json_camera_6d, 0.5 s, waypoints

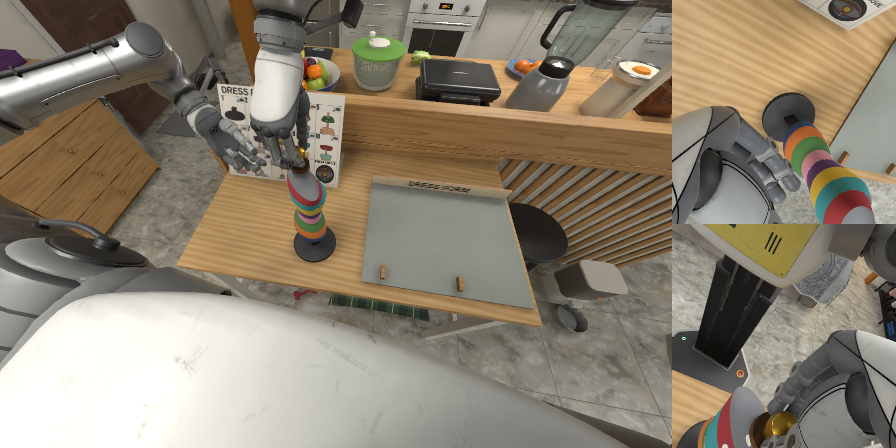R -67 -130 405, 8 35 93, -34 89 -31, 20, tips 15 33 136, 25 67 137, 6 71 137, -11 44 71. L -179 -147 503, 78 58 -23, 6 -43 -90, 27, tips 14 -24 135, 25 -68 137, 7 -66 137, -11 -43 72. Base. Camera 656, 0 -51 -86
{"right": {"position": [-0.067, -0.130, 0.405], "rotation": [0.936, 0.295, -0.190, -0.342, 0.887, -0.310], "gripper": 0.020, "thumb": [0.015, 0.033, 0.136], "index": [0.025, 0.067, 0.137], "middle": [0.006, 0.071, 0.137], "ring": [-0.011, 0.044, 0.071]}, "left": {"position": [-0.179, -0.147, 0.503], "rotation": [0.623, -0.689, 0.370, 0.057, -0.432, -0.900], "gripper": 0.027, "thumb": [0.014, -0.024, 0.135], "index": [0.025, -0.068, 0.137], "middle": [0.007, -0.066, 0.137], "ring": [-0.011, -0.043, 0.072]}, "base": [0.000, 0.000, 0.000]}

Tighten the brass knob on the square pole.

{"right": {"position": [-0.069, -0.130, 0.405], "rotation": [0.404, 0.779, -0.480, -0.897, 0.441, -0.038], "gripper": 0.006, "thumb": [0.019, 0.049, 0.131], "index": [0.024, 0.060, 0.134], "middle": [0.006, 0.061, 0.134], "ring": [-0.011, 0.044, 0.072]}, "left": {"position": [-0.179, -0.147, 0.503], "rotation": [0.623, -0.689, 0.370, 0.057, -0.432, -0.900], "gripper": 0.027, "thumb": [0.014, -0.024, 0.135], "index": [0.025, -0.067, 0.137], "middle": [0.006, -0.066, 0.137], "ring": [-0.011, -0.044, 0.072]}, "base": [0.000, 0.000, 0.000]}
